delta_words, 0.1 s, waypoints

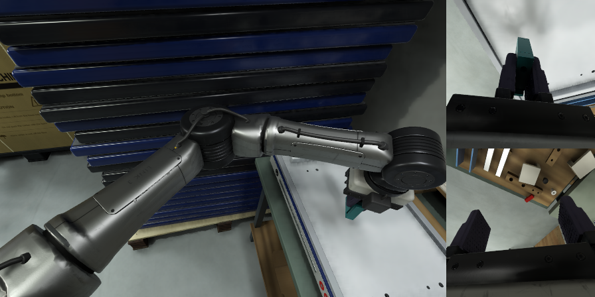R 392 321 -247, 0 100 0, 73 0 -69, 94. L 296 422 229, 6 99 14, 93 0 -37, 15. Base. Head 44 48. Camera 625, 0 74 67, 100 0 0

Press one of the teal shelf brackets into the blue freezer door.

R right 0 L left 1 down 13 away 39 cw 12 close 15 B500500500 E500500
